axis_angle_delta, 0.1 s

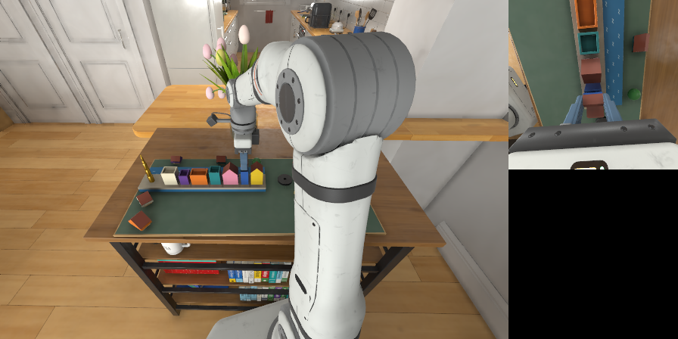R 519 22 115, 0 1 -100, 97 -26 0, 35. Base. Head -15 42. Camera 4 128 553, 72 -19 -67, -26 -97 0

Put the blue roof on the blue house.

position: 0.0 0.0 -0.5; rotation: 0.01 -0.06 -1.00 0.2; gripper: 2.5
base: 0.0 0.0 0.0
